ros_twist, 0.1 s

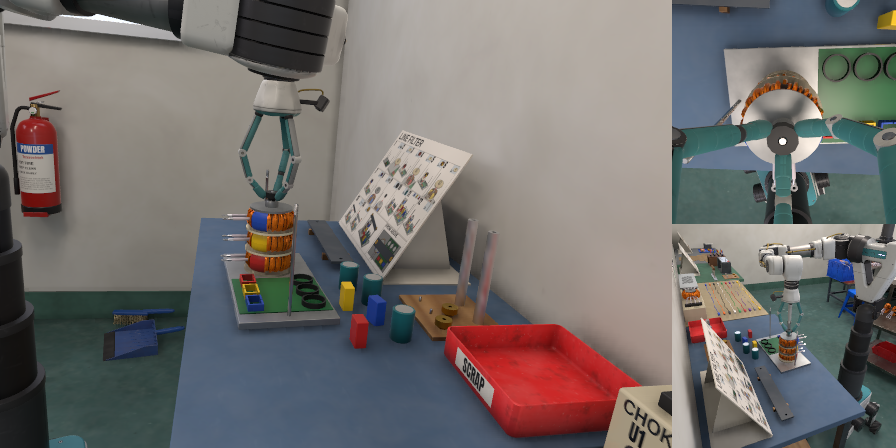R 470 -117 164, 0 0 -100, -71 -70 0, 22, tips 0 -18 198, 15 8 198, -15 8 198. Base. Camera 97 -971 373, 50 82 -27, 86 -50 9

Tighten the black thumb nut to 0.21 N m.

twist: {linear: {x: 0.000, y: 0.000, z: 0.000}, angular: {x: 0.03, y: 0.00, z: -2.02}}
gripper: {position: 0.007}
thumb: {thumb_x: 0.000, thumb_y: 0.000, thumb_z: 0.000}
index: {index_x: 0.000, index_y: 0.000, index_z: 0.000}
middle: {middle_x: 0.000, middle_y: 0.000, middle_z: 0.000}
cmd_vel: {linear: {x: 0.000, y: 0.000}, angular: {z: 0.00}}
